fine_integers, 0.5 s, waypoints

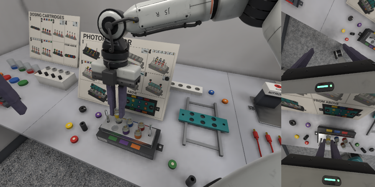R 428 -82 110, -15 14 -98, -71 -70 1, 21. L 495 225 186, 0 0 -100, -15 -99 0, 128. Base. Head -25 43. Camera 145 -35 449, 67 -31 -68, -42 -91 0
42829,-8194,11041,-28163,11774,2983,2100,49495,22483,18576,31288,-2399,15,12800,0,0,0,-4352,7431

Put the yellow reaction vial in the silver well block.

42849,-8108,8570,-28156,11770,2981,39,49505,22484,18571,31272,-2379,31,12800,13,-4,3,-4350,7432
